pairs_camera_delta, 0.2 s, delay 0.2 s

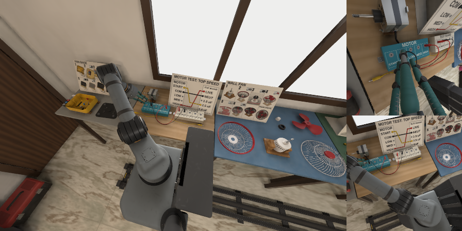R -237 -125 1003, 50 34 80, 77 -59 -24, 33. Base. Head -77 54. Camera 857, 0 -58 -81

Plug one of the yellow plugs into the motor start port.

position x=-14 y=+1 z=-11 rotation rx=+0.5 ry=-3.2 rz=+5.7 | base forward=+0 left=+0 turn_left=+0.0
